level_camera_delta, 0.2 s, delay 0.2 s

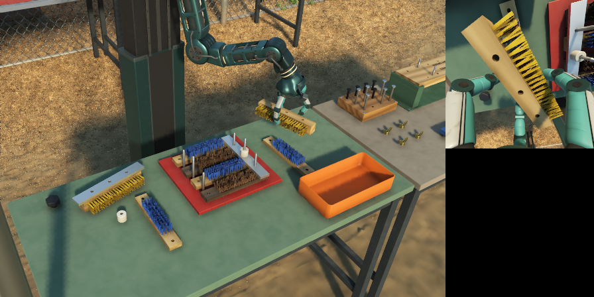R 256 891 1368, -2 100 -2, -98 -2 18, 74, tips 0 -42 152, 45 26 153, -36 21 151. Base. Camera 1044, 2 61 79, 100 -4 0

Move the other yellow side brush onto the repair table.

R579511550500481500485t500507499i480488496m509495498 B500500500
